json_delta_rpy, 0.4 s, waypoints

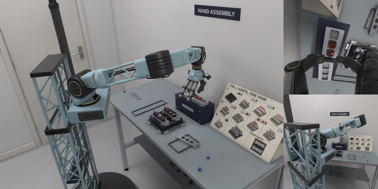R 742 145 175, -2 -2 -100, -79 -61 3, 28, tips 0 -27 158, 30 118 163, 0 25 160, -30 125 157. Base. Camera 405 -1268 936, -1 89 -46, 99 -4 -10

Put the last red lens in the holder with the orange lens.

{"arm": {"position": {"x": 0.2, "y": 0.4, "z": -20.3}, "rotation": {"roll": 0.9, "pitch": -0.6, "yaw": -7.7}, "thumb": {"thumb_x": 0.0, "thumb_y": 0.6, "thumb_z": 0.0}, "index": {"index_x": 0.0, "index_y": 6.5, "index_z": -6.1}, "middle": {"middle_x": 0.0, "middle_y": 0.1, "middle_z": -0.1}, "ring": {"ring_x": 0.0, "ring_y": -0.1, "ring_z": 0.1}}, "base": {"forward": 0.1, "left": 0.0, "turn_left": 0.0}}
